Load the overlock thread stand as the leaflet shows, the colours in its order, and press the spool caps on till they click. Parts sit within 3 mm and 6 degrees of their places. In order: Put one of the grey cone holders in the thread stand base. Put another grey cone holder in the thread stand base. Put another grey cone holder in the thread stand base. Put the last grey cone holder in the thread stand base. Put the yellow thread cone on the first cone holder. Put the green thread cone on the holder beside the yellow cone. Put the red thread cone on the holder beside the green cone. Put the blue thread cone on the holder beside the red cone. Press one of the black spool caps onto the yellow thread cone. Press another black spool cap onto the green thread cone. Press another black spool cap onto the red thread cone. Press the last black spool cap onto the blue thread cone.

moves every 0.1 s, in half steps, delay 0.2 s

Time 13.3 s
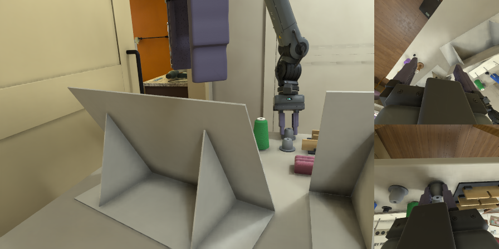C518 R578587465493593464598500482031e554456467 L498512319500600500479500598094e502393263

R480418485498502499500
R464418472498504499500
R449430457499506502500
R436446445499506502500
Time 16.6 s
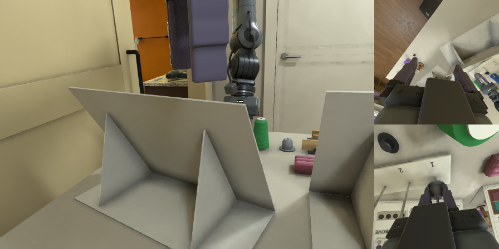C518 R529578423487593465594500465031e539441470 L498512319500600500479500598094e502393263

R500512500
hold
hold
R500500500500500500528
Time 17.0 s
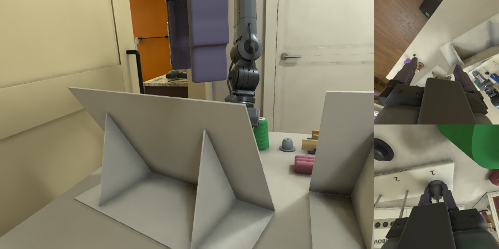C518 R529585423487593465594500465030e541447469 L498512319500600500479500598094e502393263

hold
hold
hold
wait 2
R500498500
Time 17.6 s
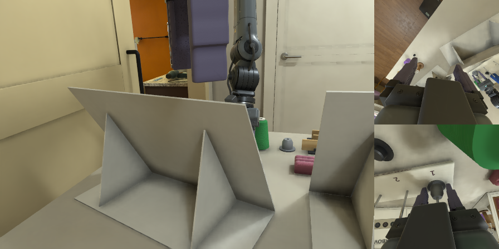C518 R529585423487593465594500465054e541447469 L498512319500600500479500598094e502393263

R500484500
R499466502
R501440503500502500500
R506420502500504500500
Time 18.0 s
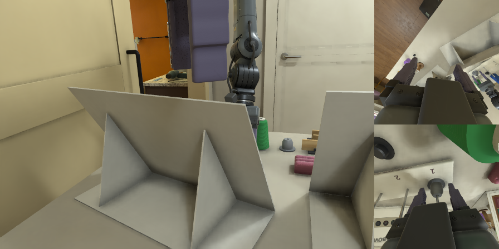C518 R529582423487593465594500465058e540446469 L498512319500600500479500598094e502393263

R517412507500512500500
R528420512500522500500
R538448518500530500500
R542476520498536499500
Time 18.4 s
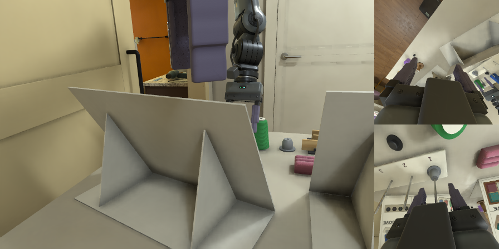C518 R531565425484593466591500458058e537430471 L498512319500600500479500598094e502393263

R544494520497536501500
R544500520499536502500
R545502521500536500500
R545502521500536500500
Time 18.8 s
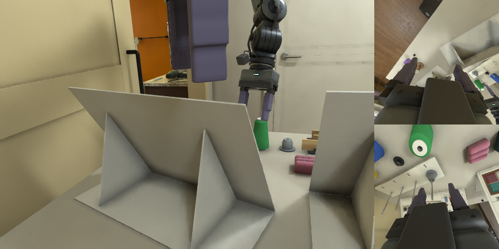C518 R540560429476593471577500436058e536425471 L498512319500600500479500598094e502393263

R545502523502536501500
R545502521500536500500
R543502522500536500500
R545500523500536500500
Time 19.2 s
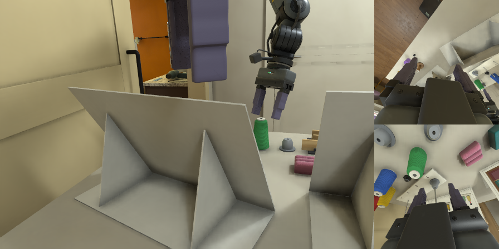C518 R550560434469593479557500418058e540431471 L498512319500600500479500598094e502393263

R545500521500536500500
R545502521502536501500
R545510521502536501500
R545522523500534500500
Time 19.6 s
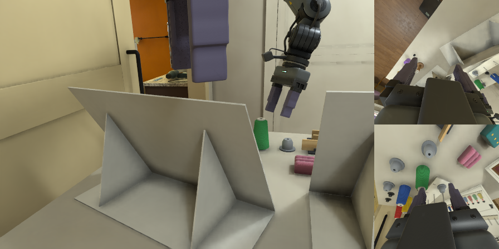C518 R560560439465593488532500405058e545437471 L498512319500600500479500598094e502393263

R535546519500528500500
R527566513500522500500
R515560506500514500500
R506542502
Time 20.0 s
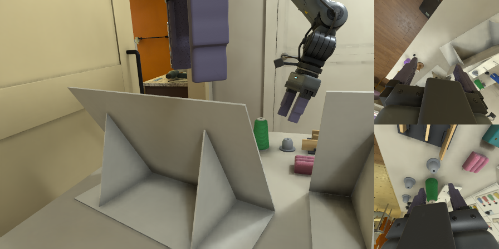C518 R569568443463593497508500400058e552446470 L498512319500600500479500598094e502393263

R501522503
hold
hold
hold
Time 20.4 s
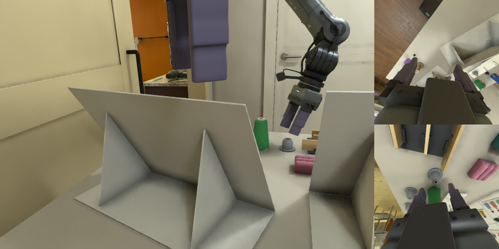C518 R570576444463593498504500400058e557453468 L498512319500600500479500598094e502393263

R498514499
R498528499
R501542498
R500548500
R500540500
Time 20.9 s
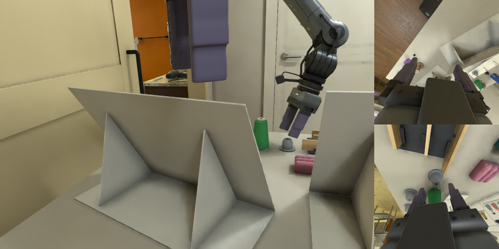C518 R570578444463593498504500400058e557455468 L498512319500600500479500598094e502393263

R500528500e500524489
R502514501e499514493
R500504500
hold
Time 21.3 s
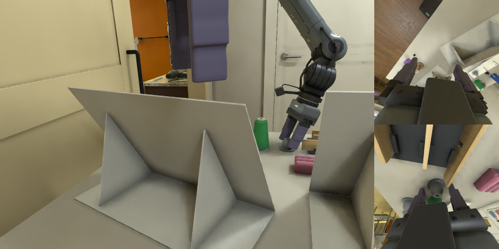C518 R570587444463593498504500400058e559461465 L498512319500600500479500598094e502393263

hold
R500500500500500500460
R500500500500500500460
R500500500500500500460
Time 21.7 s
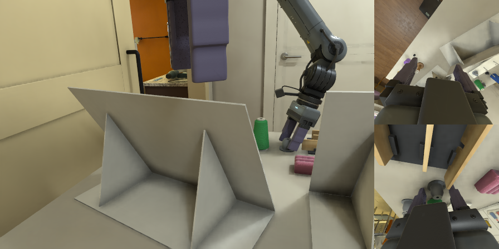C518 R570588444463593498504500400058e560462465 L498512319500600500479500598094e502393263

R500500500500500500460
R500500500500500500460
hold
R500498500
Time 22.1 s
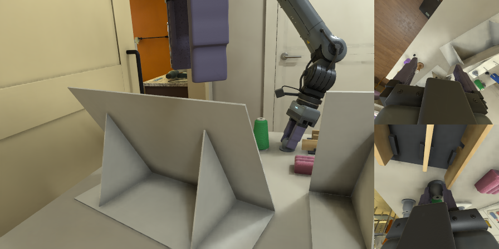C518 R570588444463593498504500400031e560462465 L498512319500600500479500598094e502393263

R500484500
R500466500
R500440500
R494420500500498500500
R477410497500494500500
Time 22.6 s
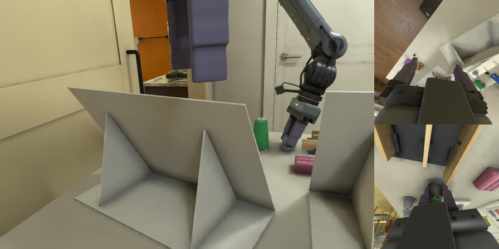C518 R570584444463593498504500400031e558459466 L498512319500600500479500598094e502393263

R458412491499488502500
R436426486499480502500
R419444481499474502500
R405460478499472502500
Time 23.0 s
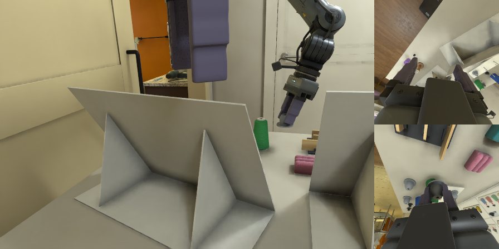C518 R565565443463593497509500400031e551445471 L498512319500600500479500598094e502393263

R401470478500470500500
R401474478498470499500
R403476479498470499500
R403476479500470500500
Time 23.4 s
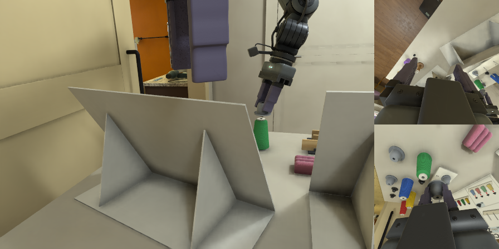C518 R546556438464593490530501404031e539429471 L498512319500600500479500598094e502393263

R403476479500470500500
R407482478500470500500
R416492482500474500500
R440506488500482500500
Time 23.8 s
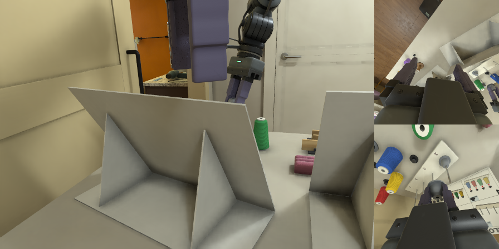C518 R527551434467593482548500412031e533415469 L498512319500600500479500598094e502393263

R466516494500490500500
R486512496
R496504498
hold
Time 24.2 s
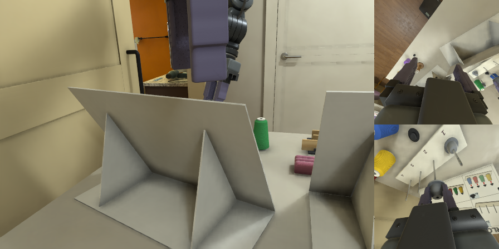C518 R510551431470593477563500422031e532414469 L498512319500600500479500598094e502393263

hold
R502506501
R501512503
R502516501
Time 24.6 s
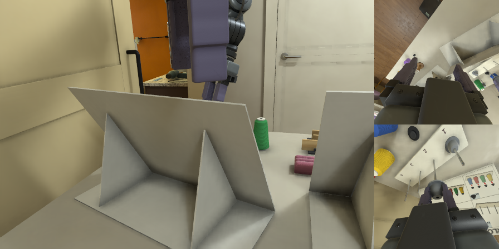C518 R510552431470593477563500422031e532415469 L498512319500600500479500598094e502393263

R500520500
R500524500
R500530500
R500546500
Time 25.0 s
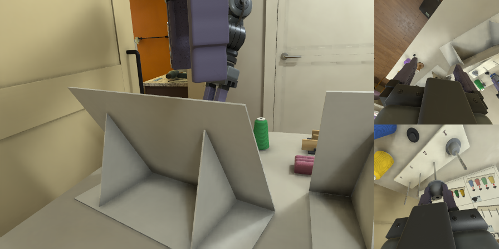C518 R510556431470593477563500422031e533418469 L498512319500600500479500598094e502393263

R500564500
R500576500
R500578500
R500568500
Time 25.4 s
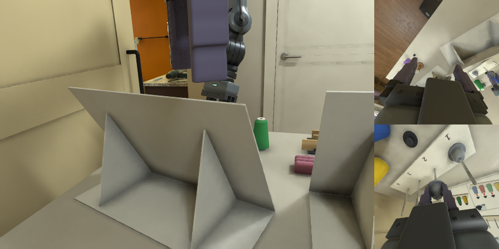C518 R510568431470593476563500422031e536429470 L498512319500600500479500598094e502393263

R500558500
R500542500
R500526500
R500512500
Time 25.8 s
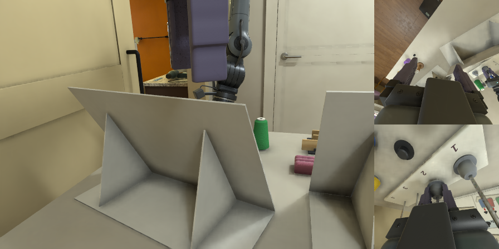C518 R510582431470593476563500422031e540444469 L498512319500600500479500598094e502393263

hold
hold
R500500500500500500527
hold
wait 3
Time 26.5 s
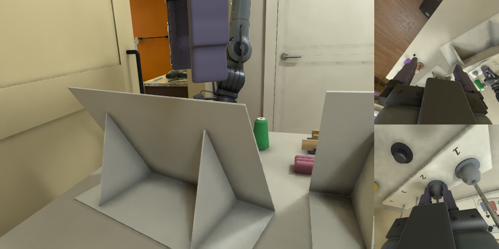C518 R510584431470593476563500422031e541448469 L498512319500600500479500598094e502393263

hold
hold
hold
R500492500
R500478500
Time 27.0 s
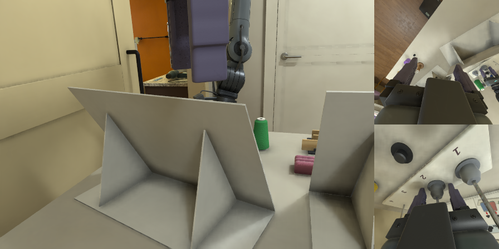C518 R510584431470593476563500422058e541448469 L498512319500600500479500598094e502393263

R504458506
R510436508500498500500
R522428520500494500500
R539432536500490500500
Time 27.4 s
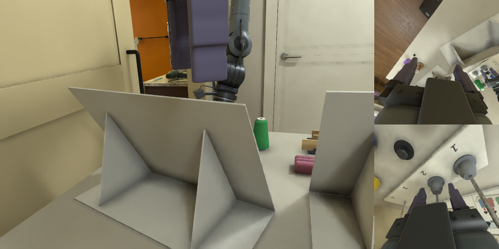C518 R510579431470593477563500422058e539443470 L498512319500600500479500598094e502393263

R555448551498488499500
R566466560498484499500
R572484567500482500500
R574492568500482500500
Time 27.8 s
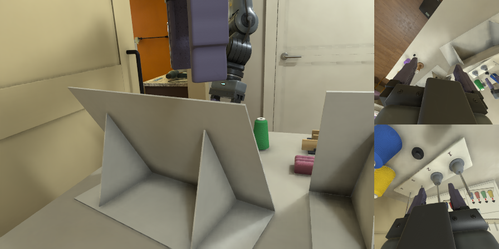C518 R518565439472593475568500426058e535426470 L498512319500600500479500598094e502393263

R574494568500484500500
R574494568500484500500
R574500568500484500500
R573512565500484500500
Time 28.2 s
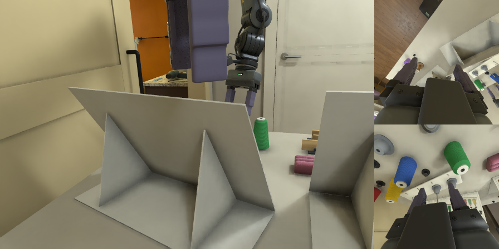C518 R534562453476593471577500436058e535424470 L498512319500600500479500598094e502393263

R561532556500486500500
R544554540500490500500
R529558525500494500500
R512546512
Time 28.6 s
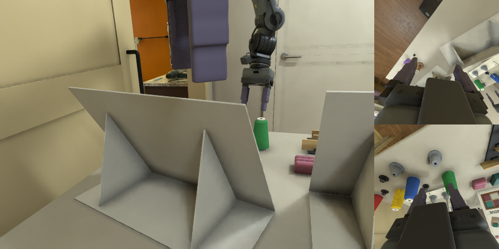C518 R548564466479593469583500445058e540431471 L498512319500600500479500598094e502393263

R502528505
hold
R500502500
hold
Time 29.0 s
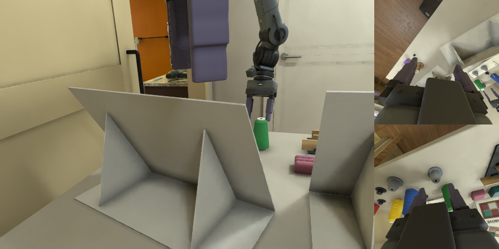C518 R553575471480593467585500448058e545441471 L498512319500600500479500598094e502393263

R500500500500498500500
hold
hold
R500514500
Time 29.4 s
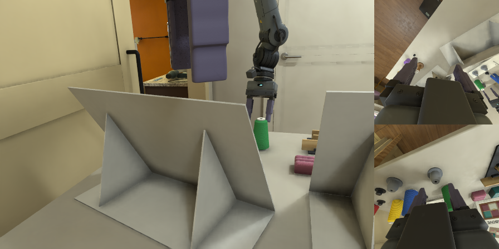C518 R553575471481593468586500449058e545441471 L498512319500600500479500598094e502393263

R500530500
R499542497
R498548499
R500542500
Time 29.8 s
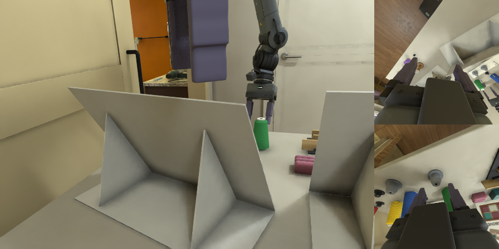C518 R553578471481593467586500449058e547444470 L498512319500600500479500598094e502393263

R500530500
R501514503
hold
hold
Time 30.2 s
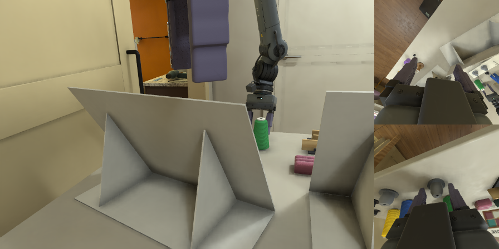C518 R553587471481593467586500449058e550452469 L498512319500600500479500598094e502393263

R500500500
R500500500502500501460
R500500500502500501460
R500500500500500500460
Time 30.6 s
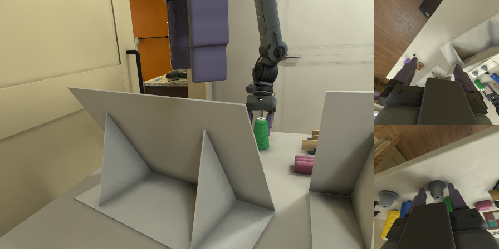C518 R553588471481593468586500449058e551452468 L498512319500600500479500598094e502393263

hold
R500500500500500500460
R500500500500500500468
R500498500
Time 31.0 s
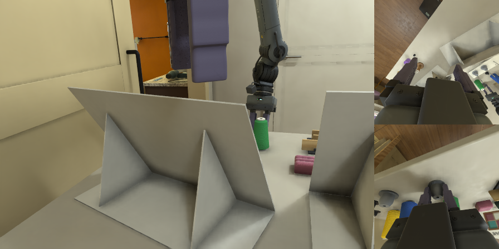C518 R553588471481593468586500449031e551452468 L498512319500600500479500598094e502393263

R500484500
R496466498
R482446492
R465432481
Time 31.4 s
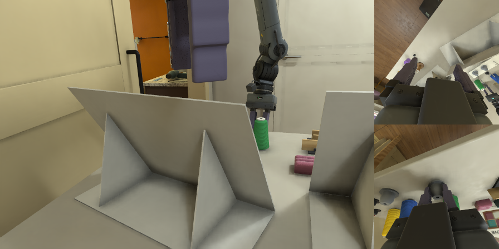C518 R553585471481593468586500449031e550451469 L498512319500600500479500598094e502393263

R441436469
R424450459
R417458455498500499500
R415458454
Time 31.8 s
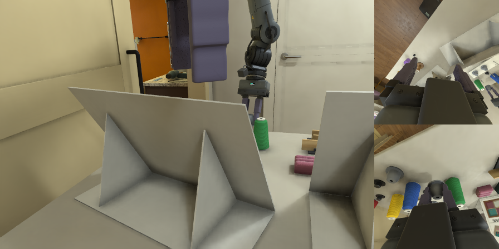C518 R546573467481593469586501449031e542436471 L498512319500600500479500598094e502393263

R415458456
R415458456
R415458456
R415460454
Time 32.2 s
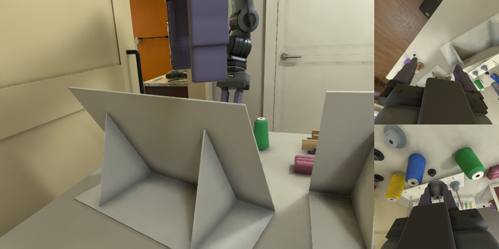C518 R525563456481593468586500449031e535424470 L498512319500600500479500598094e502393263

R415460454
R415460456
R418464457
R426474460
